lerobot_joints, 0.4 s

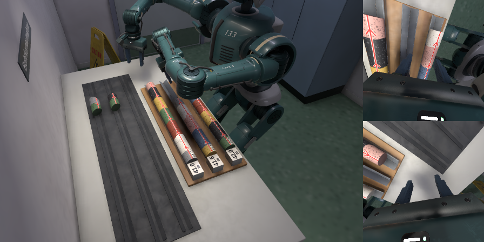R joints 109 59 -106 114 -84 84 6, 427 -258 107, 7 0 -100, 73 -68 4, 56. L joints 91 4 -87 101 108 -91 7, 289 -68 101, -27 1 -96, -96 0 27, 56. Torso joints 307. Base. Camera 626 800 732, -27 -66 -70, -92 39 -1
{"right_j1.pos": 108.8, "right_j2.pos": 59.3, "right_j3.pos": -105.7, "right_j4.pos": 113.8, "right_j5.pos": -83.9, "right_j6.pos": 84.2, "right_j7.pos": 5.8, "right_grip.pos": 51, "left_j1.pos": 91.3, "left_j2.pos": 4.0, "left_j3.pos": -87.0, "left_j4.pos": 100.6, "left_j5.pos": 107.5, "left_j6.pos": -91.2, "left_j7.pos": 7.0, "left_grip.pos": 51, "t1.pos": 306.6, "forward.pos": 0.0, "left.pos": 0.0, "turn_left.pos": 0.0}

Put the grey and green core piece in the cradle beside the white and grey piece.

{"right_j1.pos": 107.1, "right_j2.pos": 48.5, "right_j3.pos": -105.7, "right_j4.pos": 104.2, "right_j5.pos": -85.7, "right_j6.pos": 80.0, "right_j7.pos": 46.9, "right_grip.pos": 51, "left_j1.pos": 92.5, "left_j2.pos": 15.8, "left_j3.pos": -85.5, "left_j4.pos": 98.1, "left_j5.pos": 108.8, "left_j6.pos": -97.1, "left_j7.pos": -6.1, "left_grip.pos": 51, "t1.pos": 306.6, "forward.pos": 0.0, "left.pos": 0.3, "turn_left.pos": 0.0}
